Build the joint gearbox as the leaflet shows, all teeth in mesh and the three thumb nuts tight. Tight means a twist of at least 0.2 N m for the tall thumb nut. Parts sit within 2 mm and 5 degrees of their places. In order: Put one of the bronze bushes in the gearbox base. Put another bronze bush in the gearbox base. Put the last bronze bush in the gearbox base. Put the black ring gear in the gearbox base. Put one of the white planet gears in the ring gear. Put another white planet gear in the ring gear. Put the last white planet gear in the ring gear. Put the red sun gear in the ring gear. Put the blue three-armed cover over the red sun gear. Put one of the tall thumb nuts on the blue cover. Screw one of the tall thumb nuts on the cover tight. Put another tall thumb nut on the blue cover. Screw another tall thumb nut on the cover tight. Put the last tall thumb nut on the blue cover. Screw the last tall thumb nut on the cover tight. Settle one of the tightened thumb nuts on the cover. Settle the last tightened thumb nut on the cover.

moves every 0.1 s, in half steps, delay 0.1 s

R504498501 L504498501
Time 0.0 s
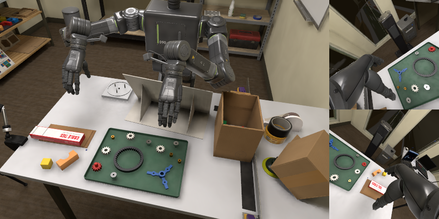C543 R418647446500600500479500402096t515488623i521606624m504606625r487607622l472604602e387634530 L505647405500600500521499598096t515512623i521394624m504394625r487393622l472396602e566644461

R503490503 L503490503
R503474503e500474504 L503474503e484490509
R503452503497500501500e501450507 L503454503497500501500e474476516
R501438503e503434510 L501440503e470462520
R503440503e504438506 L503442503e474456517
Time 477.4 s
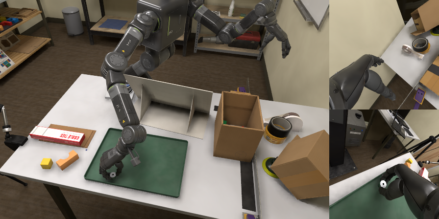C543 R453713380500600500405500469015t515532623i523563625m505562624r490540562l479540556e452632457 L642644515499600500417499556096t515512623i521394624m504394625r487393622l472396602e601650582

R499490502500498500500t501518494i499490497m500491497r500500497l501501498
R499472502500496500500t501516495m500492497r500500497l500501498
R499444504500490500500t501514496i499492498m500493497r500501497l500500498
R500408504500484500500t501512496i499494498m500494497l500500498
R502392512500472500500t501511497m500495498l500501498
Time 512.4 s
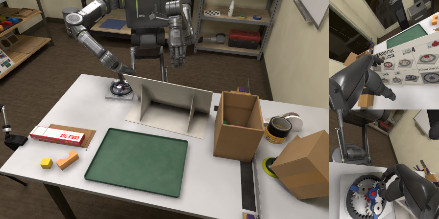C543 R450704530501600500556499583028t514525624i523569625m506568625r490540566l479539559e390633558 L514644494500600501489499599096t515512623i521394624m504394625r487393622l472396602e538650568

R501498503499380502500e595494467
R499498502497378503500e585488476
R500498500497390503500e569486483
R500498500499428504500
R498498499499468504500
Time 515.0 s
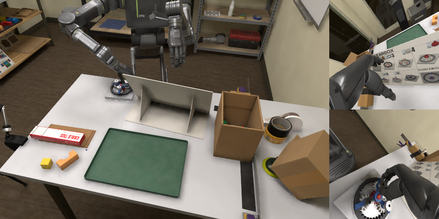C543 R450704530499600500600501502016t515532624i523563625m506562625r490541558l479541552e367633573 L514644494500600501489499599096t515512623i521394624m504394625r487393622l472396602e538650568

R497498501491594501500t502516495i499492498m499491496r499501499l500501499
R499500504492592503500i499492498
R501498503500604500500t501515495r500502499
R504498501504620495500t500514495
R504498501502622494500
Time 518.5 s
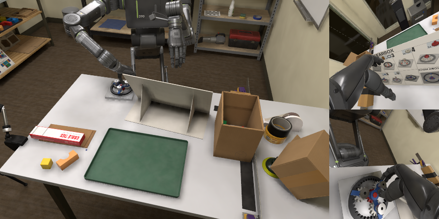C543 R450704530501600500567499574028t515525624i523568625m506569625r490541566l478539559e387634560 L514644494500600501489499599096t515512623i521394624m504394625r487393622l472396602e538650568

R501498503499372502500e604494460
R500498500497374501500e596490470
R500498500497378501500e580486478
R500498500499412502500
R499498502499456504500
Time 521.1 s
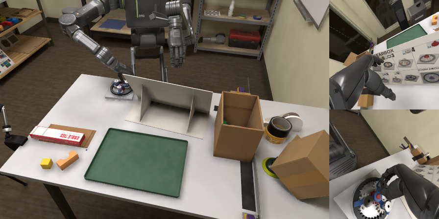C543 R450704530499600500600501509016t515532624i524563625m506563625r490540559l479540554e367635573 L514644494500600501489499599096t515512623i521394624m504394625r487393622l472396602e538650568

R501498503496600500500t502513496l500501498
R499498502495594502500t501512496l500501498
R501498503497600501500r500501499
R502498501501612498500t501513496l500501499
R503498499501618496500t501515496i499492498m500491497r499501499
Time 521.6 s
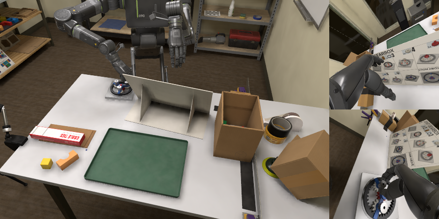C543 R449704530498600499575501434016t515532624i523563625m506563625r490542556l478541551e363636577 L514644494500600501489499599096t515512623i521394624m504394625r487393622l472396602e538650568

R503498499499616497500t502516495i499491497m500491496r499501499
R503498499498610499500i499492498
R502498501500608500500t501515495i499493498m500492497
R500496500500608500500i499494498m500493497
R500498500499594502500t501514495
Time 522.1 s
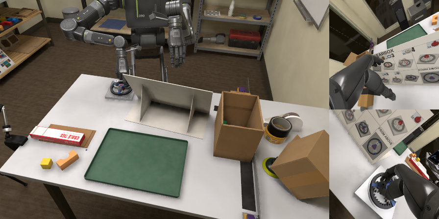C543 R449704530501600501494501400016t515531624i524562625m506562625r490543556l478542551e375649571 L514644494500600501489499599096t515512623i521394624m504394625r487393622l472396602e538650568

R500498500499558504500t502514496
Ri499496499m499494498
Rt503516495i499495498m499493497
R500496500502500501500
hold
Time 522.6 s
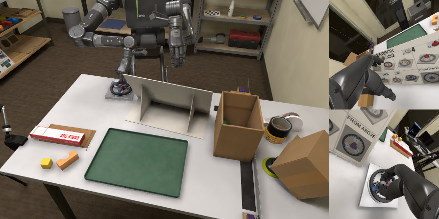C543 R450704530500600499461500408016t515531624i524562624m506561625r490543556l478542551e382653569 L514643494500600501489499599096t515512623i521394624m504394625r487393622l472396602e538650568

Rt502517495
Rt502515496i499495499m500494498e500492496
R500496500499488502500t501506498i500498499m500497499
R500496500501472503500t500499500i500501500m500501500
R500498500501438503500t500499500
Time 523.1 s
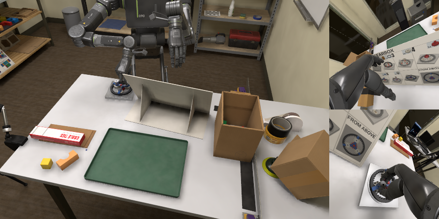C543 R450704530500600500465500406017t515530624i524562624m506562625r490543556l478542551e380651569 L514644494500600501489499599096t515512623i521394624m504394625r487393622l472396602e538650568

R501498503502404501500t500499500i500502500m500502500e427456535
R499498504500382500500t499499500i500503500m500502500e415446545
R499498504501376498500t499498500i500503500m500503500e426442544
R501498503501388498500i500501500e450438527
R502496501499404497500m500503500r500499502l500499501e474426507
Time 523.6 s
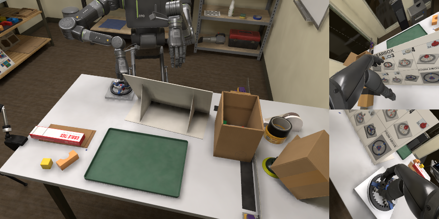C543 R449705530498600501544501410024t515527624i524566624m506565625r490543556l478542551e365639577 L514644494500600501489499599096t515512623i521394624m504394625r487393622l472396602e538649568

R504496501499418497500t500499500i500501501e492418488
R501498503501424498500i500502501r500498506l501497503e503430482
R500496500501430498500r500499504l501499504
R498496499501434498500i500501500m501501500l501499503
R500496500501436498500r500500502l500500502e517492485
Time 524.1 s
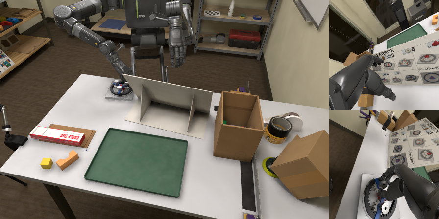C543 R450705530499600500589501455027t515526624i524568625m506568625r490541561l478540555e365626574 L514644494500600501489499599096t515512623i521394624m504394625r487393622l472396602e538650568

R502496501500430500500l500500502
R504496501500420500500r500500502l500500502
R504498501501412498500r500500502
R502498501501398498500r500500502l500500502e554530461
R502498501501386498500r500500502e575522448
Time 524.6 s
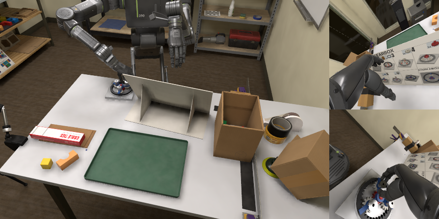C543 R450704530500600500599500516028t515526624i524568625m507568625r490541564l478540557e372631568 L514644494500600501489499599096t515512623i521394624m504394625r487393622l472396602e538650568

R503496503500376500500r500500502e592514442
R503498503500374500500l501500501e602510444
R504496501500372500500e608502451
R501498503499372502500e608498457
R501498503499372502500e600494465
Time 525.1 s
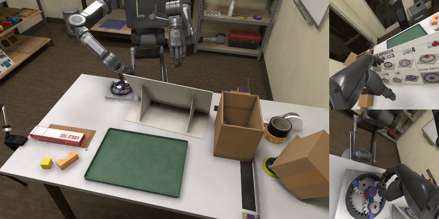C543 R450704530502600501539499592028t515526624i524568625m507568625r490541566l479540559e395633556 L514644494500600501489499599096t515512623i521394624m504394625r487393622l472396602e538650568

R500498500499374502500e588488475
R500498500499406502500
R498496499499450504500
hold
hold
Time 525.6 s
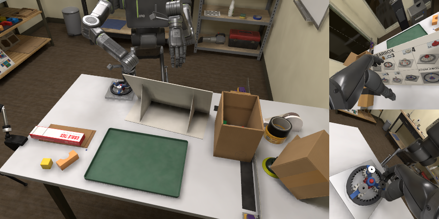C543 R450704531500600502467499595028t515526624i524568625m507568625r490541566l479540559e406631553 L514644494500600501489499599096t515512623i521394624m504394625r487393622l472396602e538650568

hold
hold
Rt500501500
R501498503498502499500t500505500i500496500m500496500
R501500503498506499500
R501500503498518499500t500505500i500496500m500496500
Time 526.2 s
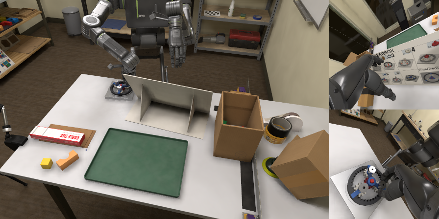C543 R450704530500600500469500595022t515529625i524565625m507565625r490541566l479540559e406631553 L514644494500600501489499599096t515512623i521394624m504394625r487393622l472396602e538650568

R499500502500532500500t501501499i499500500m499500500
R499498502500556500500t501510497i499496499m499497499r500500498l500500499
R499498502500580500500t502520493i499492497m499492496r500500497l500500497
R499498504500600500500t503528490i499487496m500488495r500500497
R500496504500606500500t504526490r500500497l501500498
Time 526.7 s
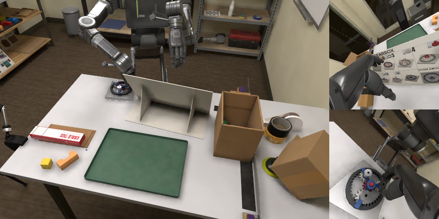C543 R450705530500600500518500598016t514532623i524563625m506563624r490540563l479540557e397634556 L514644494500600501489499599096t515512623i521394624m504394625r487393622l472396602e538650568

R500496504500606500500i498488496m500489496r500500497l501501498
R500496504500606500500t505524491r500500497l500500498
R500498504498606499500t505522492i498490497m499491496r500500497l500500498
R501498503498606499500t505520493i498491497m499492497r500501497l500500498
R501498503498608499500t505518494i498492497m500493497r500501497l500501498
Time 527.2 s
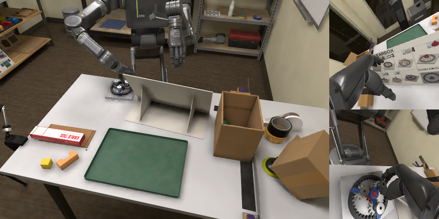C543 R450705530499600500587501550015t514532624i524563625m505563624r490541559l479540554e377636566 L514644494500600501489499599096t515512623i521394624m504394625r487393622l472396602e538650568

R501498503498608499500t504517495i498492498l500501498
R501498503498606499500t503516495i498492498m500494498r500501498
R501498503498604499500t503515495l500501499
R501498503494598500500t502514495r500501499
R499500502490594503500t502513496m500495498r500501499
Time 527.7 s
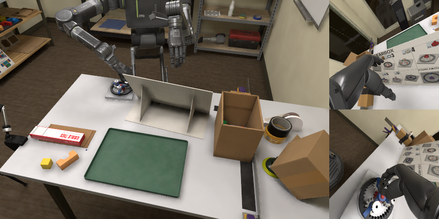C543 R449705530498600499595501467016t516533624i524564625m506563624r490542556l478542551e364632575 L514644494500600501489499599096t515512623i521394624m504394625r487393622l472396602e538650568

R501498503495598502500t501514496m500494498
R504498501501614496500
R503498499503622493500
R503498499500618494500
R503498499498610499500
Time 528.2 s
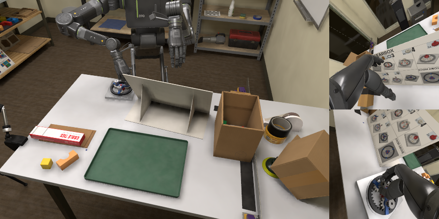C543 R449705530500600501536500407016t515532624i523563625m506563624r490543556l478542551e366641576 L514644494500600501489499599096t515512623i521394624m504394625r487393622l472396602e538650568

R503498499499608502500
R503498499499608502500t503513496i499494498m500496499
R500498500499600502500m500497499
R500498500499564502500t503512496i499495498
R500498500501530503500
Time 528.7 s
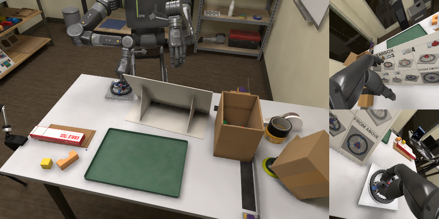C543 R450705530501600500460500409016t515531624i523562625m506562624r490543556l478542551e382652568 L514644494500600501489499599096t515512623i521394624m504394625r487393622l472396602e538650568

hold
Rt503515495i499494498m500496498
Rt503517495i499493498e500490496
R500496500500490500500t501508498i500497499m500498499
R500496500499476502500t500499500i500501500m500500501
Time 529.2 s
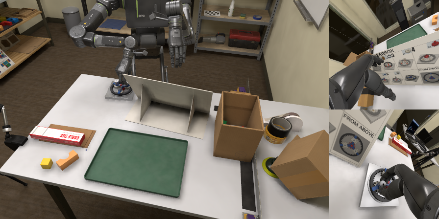C543 R450705530500600500458500409016t515531624i523563625m506562624r490543556l478542551e383651567 L514643494500600501489499599096t515512623i521394624m504394625r487393622l472396602e538649568

R500498500501446503500t500499500m500501500
R500498500501410503500t500499500i500502500m500502500
R499498502502384501500t500499500i500502500m500503500e413448545
R499498504500372500500t499498500i500503500m500503500e416440548
R499498504501380498500e439434534
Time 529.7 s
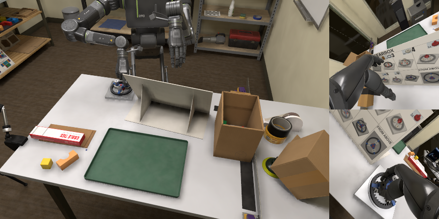C543 R450705530499600500528501404023t515528624i523566625m506566625r490543556l478542551e368643575 L514644494500600501489499599096t515512623i521394624m504394625r487393622l472396602e538650568

R499496502501392498500i500501500r500500501e462440519
R502496501501404498500t500499500i500501500m500502500r500497503l500500503e482440501
R503496499499416497500t500499500r500498506l501498505e498440488
R503496499499426497500i500501501m501502501r500499504l500499503e510444480
R501496498501430498500t500499500r500500503l501498503e515464480
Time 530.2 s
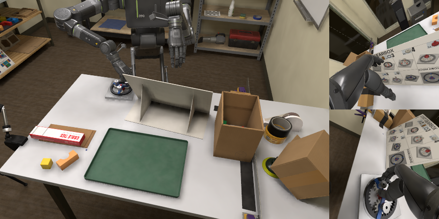C543 R450705530499600500587501450027t515526624i523568625m506568625r490540561l479540555e364629575 L514644494500600501489499599096t515512623i521394624m504394625r487393622l472396602e538650568

R500496500501432498500i500501500r500500502l500499504e517492483
R502496501500426500500r500500502l501499503
R502496501500420500500r500500502l500500502
R503498503501414498500r500500502l500500501
R503498503501400498500r500500502e555528460
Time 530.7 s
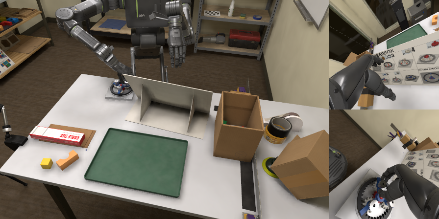C543 R450705530500600500600501509028t515525624i524569625m507569625r490540564l479539559e369631571 L514644494500600501489499599096t515512623i521394624m504394625r487393622l472396602e538650568

R503498503500384500500e577522447
R504496501500372500500e596514439
R502496501500372500500e605508443
R502496501500372500500e609502449
R502498501499374502500e605496458
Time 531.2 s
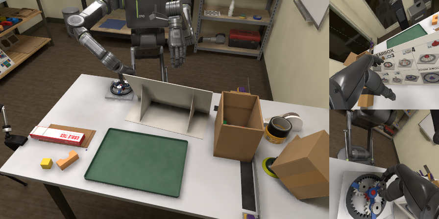C543 R450704530501600500547499588028t515525624i523569625m507569625r490540566l479539559e390634558 L514643494500600501489499599096t515512623i521394624m504394625r487393622l472396602e538650568

R501498503499372502500e600492465
R500498500499380502500e584488473
R500496500499416502500e555488486
hold
hold
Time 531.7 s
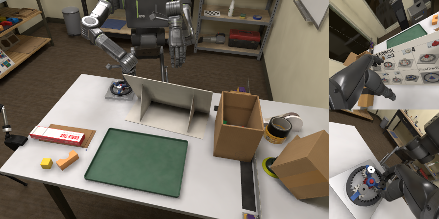C543 R451704530501600501472499596028t515525624i523569625m507569625r490540566l479539559e405632553 L514643494500600501489499599096t515512623i521394624m504394625r487393622l472396602e538650568

hold
hold
hold
Rt500502500i500498500m500497500
R501498503497504501500t500505500i500496500m500495500
R501498503497508501500i500496500m500494500
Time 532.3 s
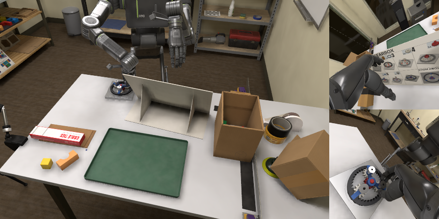C543 R450705530501600501472500596024t515527624i524567625m507566626r490540566l479539559e406632553 L514644494500600501489499599096t515512623i521394624m504394625r487393622l472396602e538650568

R499498502499522502500t500504500i500496500
R499498504500536500500t500504499i500499500m500497499
R499500502500562500500t501514496i499495499m499493497r500500498l500500498
R501498503498584499500t502519493i499492497m499491495r500500497l501500497
R499498502500598500500t503519493
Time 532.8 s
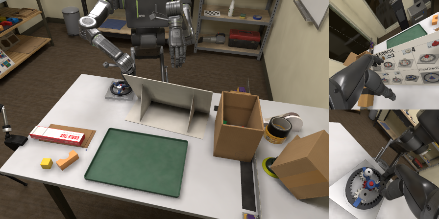C543 R450705530500600500510500600016t514531624i523563625m506562625r490540564l479539558e399634555 L514644494500600501489499599096t515512623i521394624m504394625r487393622l472396602e538650568

R499498504500602500500t503521493i499490497m500490496r500500497l501501497
R500496504501602498500t504523492m500489496r500500497
R500496504498602499500i498490497r500500497l500500498
R501496503498602499500t504522492i498491497r500500497l500500498
R501498503498602499500t504520493i498492497m499490496l500500498
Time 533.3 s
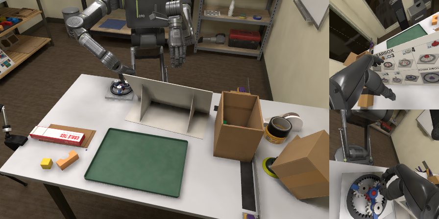C543 R450705530499600499580501560016t514531624i524562625m507562625r491540559l479540554e380637564 L514644494500600501489499599096t515512623i521394624m504394625r487393622l472396602e538650568

R501498503498602499500t504518494m499491497r500501498l500501498
R501498503498600499500t504517495i499493498m499492497r499501498
R501496503499590497500l500501499
R501496503499576497500t503516495r500501499
R501498503500564500500t502515495l500501499
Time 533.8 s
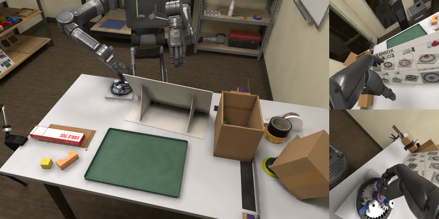C543 R450705530500600500599500488016t515532624i524563625m506562625r490541557l479541552e366634574 L514644494500600501489499599096t515512623i521394624m504394625r487393622l472396602e538650568

R503498503500562500500t502514496m500493498r500501499
R503498503500562500500t501509498i499495499m500496499r499501499
R503498503498564499500r499501499
R501498503500564500500t502511497m500495498
R501498503500564500500t502510497m500496498
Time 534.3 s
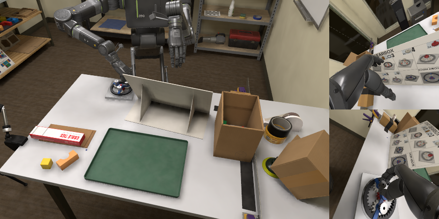C543 R450705530499600500581500441016t515531624i524563625m506562625r490542556l478542551e363634577 L514644494500600501489499599096t515512623i521394624m504394625r487393622l472396602e538650568

R501498503500564500500
R504498501498564499500
R502498501500564500500t502511497i499494498m500494498
R502498501500564500500t502513497i499493498m500493498
R502498501499564502500t502514496
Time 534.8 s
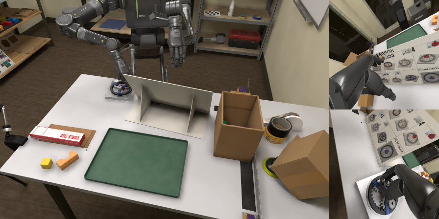C543 R449705530500600500541500409016t515531624i524563625m506562625r490543556l478542551e365641577 L514644494500600501489499599096t515512623i521394624m504394625r487393622l472396602e538650568

R502498501499564502500t502509498i499496499m500496499r500501500
R502498501500564500500t502510497
R502498501500564500500m500495498
R502498501499564502500
R502498501499564502500
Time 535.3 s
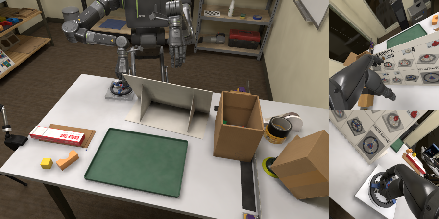C543 R449705530500600500490500401017t514530624i524562625m506562625r490543556l478542551e375649571 L514644494500600501489499599096t515512623i521394624m504394625r487393622l472396602e538650568

R502498501499564502500
R502498501500560500500
R501498503500540500500t505510498
hold
R501498503500494500500
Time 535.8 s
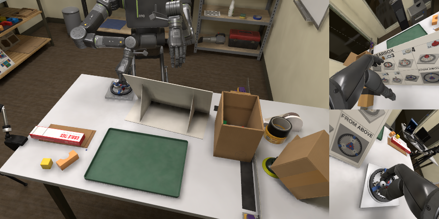C543 R449705530500600499453499412017t512530624i524562625m506562625r490543556l478542551e384654568 L514644494500600501489499599096t515512623i521394624m504394625r487393622l472396602e538650568

R502498501t507511497m500495498
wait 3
Rt504507498i499497499m500497499
R502496501t501502500i500499500m500499500
Rt500499500i500501500m500501500
Ri500502500m500502500
Rt501499500i500502500m500502500
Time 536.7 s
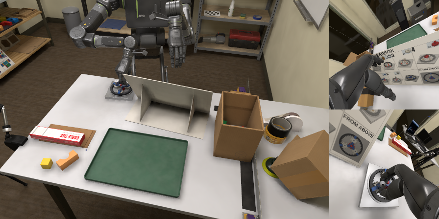C543 R449704530500600499457500410021t513528624i524564625m507564626r490543556l478542551e383654568 L514644494500600501489499599096t515512623i521394624m504394625r487393622l472396602e538650568

Rt501498500i500503500m500503500
Rt501494500i500506500m500507500r500499502l500499501
Rt501494500r500498503l500498504
Rt501497500r500497504l501497504
Rr500499506l501499505
Rr500500504
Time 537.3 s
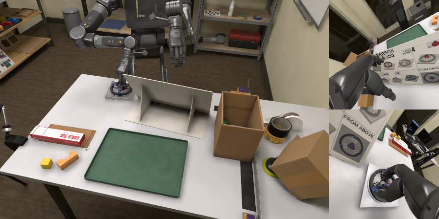C543 R450704530500600499457500410033t514522624i524570625m507571626r490540560l479539555e383654568 L514644494500600501489499599096t515512623i521394624m504394625r487393622l472396602e538650568

R501496503r500500503l500500503
R501492503r500500502
R501486503r500500502l500500502
R501480503r500500502
R501476503
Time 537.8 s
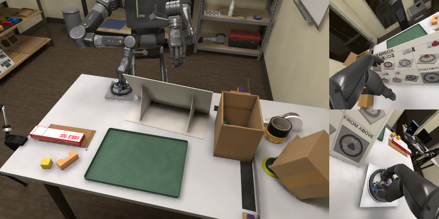C543 R449703530500600500457500410033t514523624i524571625m507571626r490541565l479539559e383653568 L514644494500600501489499599096t515512623i521394624m504394625r487393622l472396602e538650568

R502472501
R502476501
R502484501
R501492503
hold
